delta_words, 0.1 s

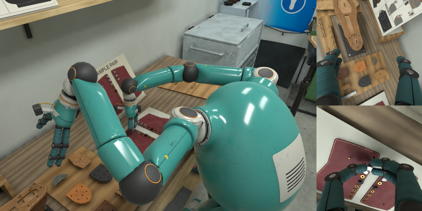R -123 752 856, 0 100 0, 6 0 100, 6, tips 0 -13 130, 12 10 130, -12 12 131. L -319 482 489, -54 82 -18, -55 -19 81, 126, tips 0 75 145, 12 -74 147, -12 -74 147. Base. Camera 1611, 0 58 81, 100 0 0

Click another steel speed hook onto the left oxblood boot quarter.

R down 2 away 1 close 4t500501498i500501500m500496498 B500500500
